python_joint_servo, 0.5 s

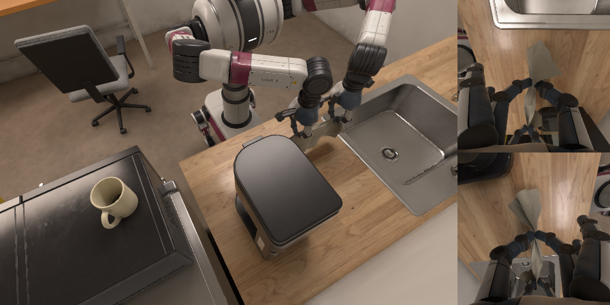R joints 121 15 70 78 -63 -84 -119, 577 -53 1081, 1 0 -100, -100 7 -1, 0, tips 0 -8 145, 23 77 145, 0 9 146, -23 77 145. L joints 124 18 64 78 120 82 47, 591 94 1081, 0 0 -100, 100 -7 0, 0, tips 0 9 145, 23 -86 142, 0 -9 146, -23 -78 145. Torso joints 212. Camera 886 -437 1723, -47 20 -86, 46 88 -5
right.servo_j([2.114, 0.265, 1.223, 1.369, -1.104, -1.460, -2.075])
right.gripper.move(0.000)
right.move_thumb(0.000, -0.008, 0.145)
right.move_index(0.023, 0.077, 0.145)
right.move_middle(0.000, 0.009, 0.146)
right.move_ring(-0.023, 0.077, 0.145)
left.servo_j([2.161, 0.323, 1.123, 1.363, 2.097, 1.423, 0.821])
left.gripper.move(0.000)
left.move_thumb(0.000, 0.009, 0.145)
left.move_index(0.023, -0.086, 0.142)
left.move_middle(0.000, -0.009, 0.146)
left.move_ring(-0.023, -0.078, 0.145)
torso.move(0.212)

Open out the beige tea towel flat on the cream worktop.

right.servo_j([2.119, 0.278, 1.202, 1.426, -1.127, -1.407, -1.989])
right.move_thumb(0.000, 0.006, 0.138)
right.move_middle(0.000, -0.010, 0.137)
left.servo_j([2.171, 0.340, 1.098, 1.427, 2.075, 1.363, 0.941])
left.move_thumb(0.000, -0.005, 0.138)
left.move_index(0.023, -0.087, 0.141)
left.move_middle(0.000, 0.012, 0.136)
